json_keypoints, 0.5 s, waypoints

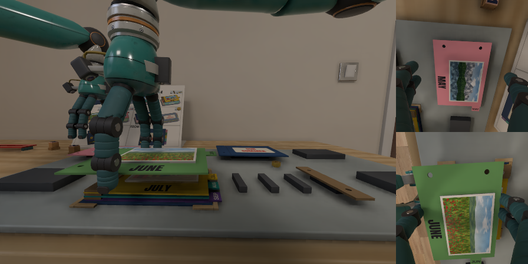R 383 94 64, 4 5 -100, 100 0 4, 105, tips 0 -63 146, 12 59 147, -12 59 147. L 584 295 83, 0 1 -100, 100 1 0, 126, tips 0 73 145, 12 -71 147, -12 -71 147. Base. Head 1 6. Camera 187 2 118, 99 2 -10, 2 -100 0
{"right": {"points": [378.5, 88.1, 183.4, 320.4, 93.7, 61.4, 445.2, 93.7, 65.9], "thumb": [0.0, -63.2, 145.8], "index": [11.5, 58.9, 147.2], "middle": [-11.5, 58.6, 146.6]}, "left": {"points": [584.9, 293.8, 203.2, 657.4, 295.5, 82.9, 511.3, 293.9, 83.6], "thumb": [0.0, 72.6, 145.5], "index": [11.5, -71.2, 146.7], "middle": [-11.5, -70.5, 147.1]}, "base": [0.0, 0.0, 0.000], "head": [0.021, 0.101]}

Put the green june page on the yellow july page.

{"right": {"points": [387.1, 87.1, 180.1, 336.7, 93.3, 58.3, 446.5, 93.4, 62.5], "thumb": [0.0, -54.2, 147.4], "index": [11.5, 52.1, 148.3], "middle": [-11.5, 50.8, 147.6]}, "left": {"points": [584.6, 293.4, 203.6, 657.1, 295.0, 83.3, 511.1, 293.5, 83.9], "thumb": [0.0, 72.5, 145.5], "index": [11.5, -70.7, 146.8], "middle": [-11.5, -70.9, 147.1]}, "base": [0.1, -0.2, 0.000], "head": [0.023, 0.101]}
